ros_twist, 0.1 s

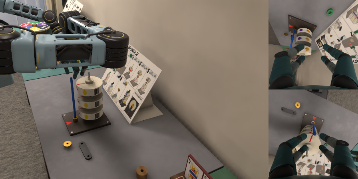R 373 -22 272, 0 3 -100, -9 100 3, 32, tips 19 -24 131, 19 24 131, -19 24 131, -19 -24 131. L 469 149 248, 12 -67 -73, 98 18 0, 47, tips 18 32 130, 19 -31 131, -19 -31 131, -19 30 131. Base. Camera -70 -842 768, 59 61 -53, 74 -67 5

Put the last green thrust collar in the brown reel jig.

right_twist: {linear: {x: -0.039, y: -0.113, z: -0.005}, angular: {x: -0.03, y: 0.02, z: -0.64}}
right_gripper: {position: 0.032}
right_thumb: {thumb_x: 0.000, thumb_y: 0.000, thumb_z: 0.000}
right_index: {index_x: 0.000, index_y: 0.000, index_z: 0.000}
right_middle: {middle_x: 0.000, middle_y: 0.000, middle_z: 0.000}
right_ring: {ring_x: 0.000, ring_y: 0.000, ring_z: 0.000}
left_twist: {linear: {x: 0.024, y: 0.009, z: -0.077}, angular: {x: -0.04, y: 0.06, z: 0.34}}
left_gripper: {position: 0.051}
left_thumb: {thumb_x: 0.000, thumb_y: 0.000, thumb_z: 0.000}
left_index: {index_x: 0.000, index_y: 0.000, index_z: 0.000}
left_middle: {middle_x: 0.000, middle_y: 0.000, middle_z: 0.000}
left_ring: {ring_x: 0.000, ring_y: 0.000, ring_z: 0.000}
cmd_vel: {linear: {x: 0.000, y: 0.000}, angular: {z: 0.00}}
